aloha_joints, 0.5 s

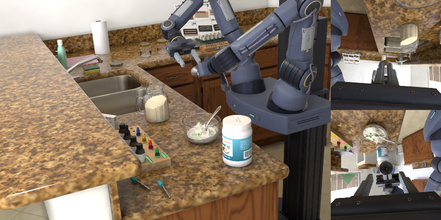R joints 13 14 16 110 45 62 69, 401 -49 263, 1 89 -46, -100 1 1, 62. L joints 15 18 19 112 45 59 65, 401 46 236, -1 -89 -46, 100 -1 0, 6. Torso joints 583. Base. Camera 1148 1483 732, -35 -86 -37, -91 40 -7
[0.269, 0.307, 0.324, 1.960, 0.780, 1.023, 1.138, 0.06, 0.220, 0.248, 0.280, 1.928, 0.784, 1.078, 1.212, 0.57, 0.583, 0.000, 0.000, 0.000]

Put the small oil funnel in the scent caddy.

[0.268, 0.310, 0.324, 1.961, 0.780, 1.018, 1.136, 0.00, 0.257, 0.274, 0.350, 1.946, 0.781, 1.022, 1.210, 0.57, 0.584, 0.000, 0.000, 0.000]
